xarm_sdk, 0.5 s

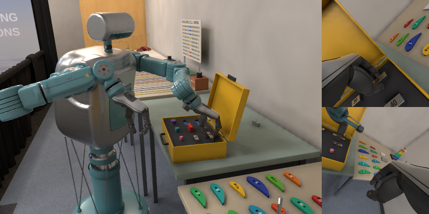R 425 -337 982, 0 0 -100, 100 -1 0, 16, tips 15 31 125, 22 62 126, 4 62 125. L 605 -77 877, 2 -3 -100, -88 -48 0, 12, tips 16 -33 124, 21 -60 126, 4 -60 125. Base. Camera 838 -1060 1347, -39 86 -33, 92 40 -5
right.set_servo_cartesian([424.6, -337.0, 981.8, 180.0, -0.1, 89.5])
right.set_gripper_position(142)
right.move_thumb(15.3, 31.3, 124.5)
right.move_index(21.6, 62.2, 125.7)
right.move_middle(4.4, 62.4, 125.2)
left.set_servo_cartesian([604.7, -76.7, 876.5, -179.7, -2.3, -61.2])
left.set_gripper_position(105)
left.move_thumb(15.9, -33.0, 124.2)
left.move_index(20.8, -60.0, 125.6)
left.move_middle(4.4, -59.8, 125.0)
base.move(0.0, 0.0, 0.0)

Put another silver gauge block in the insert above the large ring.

right.set_servo_cartesian([424.5, -337.1, 981.8, 180.0, -0.1, 89.5])
right.set_gripper_position(139)
right.move_thumb(14.6, 31.6, 124.5)
right.move_index(21.6, 62.1, 125.8)
right.move_middle(4.4, 62.3, 125.2)
left.set_servo_cartesian([599.5, -71.0, 890.1, -179.7, -2.2, -61.2])
left.set_gripper_position(287)
left.move_thumb(15.8, -23.4, 124.3)
left.move_index(20.9, -70.1, 125.5)
left.move_middle(4.3, -70.2, 124.8)
base.move(0.1, -0.1, 0.0)
